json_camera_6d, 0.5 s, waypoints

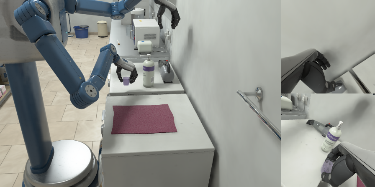R -104 -102 1771, -5 80 60, 95 -14 26, 41, tips 21 35 176, 30 97 178, 5 98 178, -17 92 173, -39 95 155. L 179 -449 1654, -1 88 47, -100 3 -8, 60, tips 22 -26 177, 30 -107 178, 6 -107 178, -17 -108 173, -39 -111 155. Camera 828, 0 -89 -47
{"right": {"position": [-0.104, -0.102, 1.771], "rotation": [-0.293, -0.581, 0.759, 0.955, -0.138, 0.263], "gripper": 0.041, "thumb": [0.021, 0.035, 0.176], "index": [0.030, 0.097, 0.178], "middle": [0.005, 0.098, 0.178], "ring": [-0.017, 0.092, 0.173], "little": [-0.039, 0.095, 0.155]}, "left": {"position": [0.179, -0.449, 1.654], "rotation": [0.082, 0.466, -0.881, -0.997, 0.033, -0.076], "gripper": 0.060, "thumb": [0.022, -0.026, 0.177], "index": [0.030, -0.107, 0.178], "middle": [0.006, -0.107, 0.178], "ring": [-0.017, -0.108, 0.173], "little": [-0.039, -0.111, 0.155]}}

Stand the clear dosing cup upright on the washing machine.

{"right": {"position": [-0.130, -0.115, 1.851], "rotation": [-0.436, -0.557, 0.707, 0.897, -0.207, 0.391], "gripper": 0.026, "thumb": [0.023, 0.046, 0.174], "index": [0.030, 0.090, 0.177], "middle": [0.006, 0.094, 0.177], "ring": [-0.017, 0.092, 0.173], "little": [-0.039, 0.095, 0.155]}, "left": {"position": [0.178, -0.449, 1.654], "rotation": [0.082, 0.466, -0.881, -0.997, 0.032, -0.076], "gripper": 0.060, "thumb": [0.022, -0.025, 0.177], "index": [0.030, -0.107, 0.178], "middle": [0.006, -0.107, 0.177], "ring": [-0.018, -0.109, 0.173], "little": [-0.039, -0.111, 0.155]}}
